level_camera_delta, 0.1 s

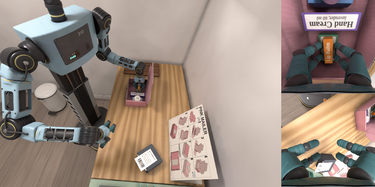R -134 766 290, 22 90 38, 47 -44 77, 36, tips 19 -26 111, 19 26 111, -19 26 110, -19 -26 111. L 43 900 769, 0 100 0, -100 0 6, 28, tips 19 22 131, 19 -22 131, -19 -22 131, -19 22 131. Base. Camera 950, 5 79 61, 100 -6 0

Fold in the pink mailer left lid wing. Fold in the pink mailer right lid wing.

R500500500500500500499t500500499i500500499m500499500r500500499 L500488500500500500501t500501500i500500500m500499500r500501500 B500500500
